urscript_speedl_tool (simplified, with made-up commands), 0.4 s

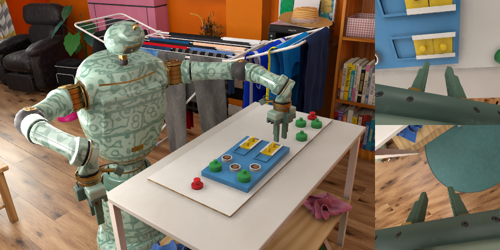R -303 681 853, 0 100 0, 55 0 -83, 41. L 324 688 1289, 0 100 0, 83 0 56, 32. Base. Camera 786, -3 43 90, 100 6 0

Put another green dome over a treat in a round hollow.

right: speedl(in_tool([0.000, 0.000, 0.000, 0.00, 0.00, 0.00]), a=5)
right: rq_move(161)
left: speedl(in_tool([0.050, 0.224, 0.025, 0.00, 0.00, 0.00]), a=5)
left: rq_move(180)
set_base([0.000, 0.000, 0.000])
